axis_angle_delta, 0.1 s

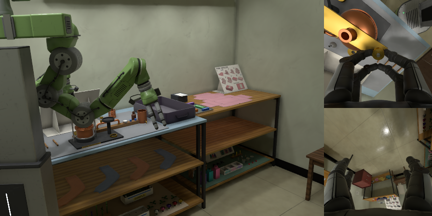R 105 -570 1068, 3 -34 -94, 100 8 0, 126, tips 18 -74 147, 18 74 147, -18 74 147, -18 -74 147. L 559 -15 1016, -1 0 -100, -92 39 1, 21, tips 19 19 146, 18 -18 145, -18 -6 141, -18 5 141. Base. Camera -1118 -595 1454, 96 1 -26, 0 -100 -4

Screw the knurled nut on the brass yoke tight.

right position: 0.0 0.0 0.0; rotation: -0.86 0.50 -0.08 0.1; thumb: 0.0 0.0 0.0; index: 0.0 0.0 0.0; middle: 0.0 0.0 0.0; ring: 0.0 0.0 0.0
left position: 0.8 -0.5 0.1; rotation: 0.00 -0.01 -1.00 29.6; gripper: 0.6; thumb: 0.0 -1.5 -0.5; index: 0.0 1.9 -0.7; middle: 0.0 0.7 -0.2; ring: 0.0 -0.7 -0.2
base: 0.0 0.0 0.0
